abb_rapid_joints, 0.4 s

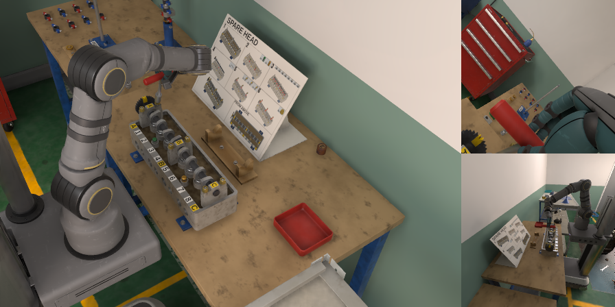R joints -19 15 1 106 68 63 -113, 395 298 288, -1 37 -93, -11 92 37, 14, tips 12 25 105, 17 51 105, 3 51 105. Torso joints 586. Base. Camera -53 -719 1101, 39 58 -72, 84 -54 2
MoveAbsJ [-19.5,14.6,0.6,105.6,67.5,62.9,-112.6], vmax, fine, tool0;
g_MoveTo 13.9;
Set_thumb [12.5,24.6,104.6];
Set_index [17.2,51.1,105.4];
Set_middle [3.5,51.0,105.4];
Set_torso [585.7];
Set_base [0.0,0.0,0.0];

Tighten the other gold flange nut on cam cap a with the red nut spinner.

MoveAbsJ [-22.8,14.9,1.0,101.7,61.2,60.1,-104.6], vmax, fine, tool0;
g_MoveTo 0.6;
Set_thumb [13.2,42.5,98.6];
Set_index [16.8,39.3,101.3];
Set_middle [4.1,44.2,103.1];
